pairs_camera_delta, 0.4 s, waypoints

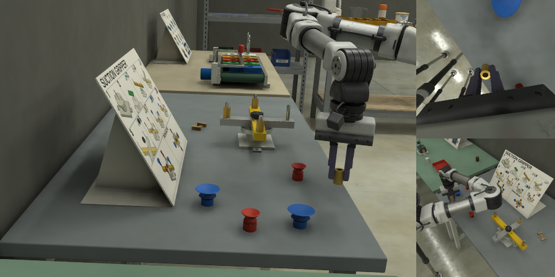R 270 72 1007, -3 95 31, -96 -12 25, 18. Base. Camera 452, 3 -95 -31

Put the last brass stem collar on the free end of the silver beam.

position x=-13 y=-73 z=+118 grip=-18 | base forward=+0 left=+0 turn_left=+0.0
